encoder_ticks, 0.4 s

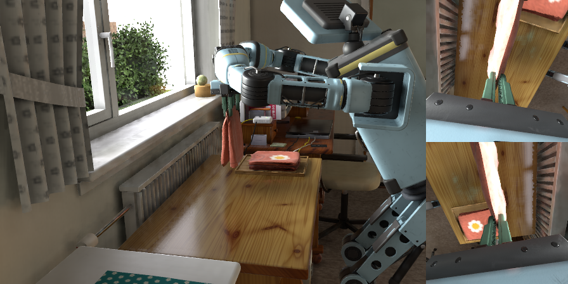R joints 129 22 -87 81 100 -98 -33, 557 -98 292, -1 1 -100, 100 5 0, 7. L joints 122 12 -76 75 91 -104 -25, 554 37 294, -1 -3 -100, -100 -3 1, 7. Torso joints 397. Base. Camera 168 1551 586, 28 -93 -25, -96 -27 -5
3513,2295,1053,2964,3184,936,1674,7,3435,2185,1182,2899,3087,862,1765,7,397,0,0,2048

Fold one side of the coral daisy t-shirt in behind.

3513,2296,1053,2966,3185,935,1675,5,3435,2185,1183,2899,3088,861,1766,6,397,13,68,2047
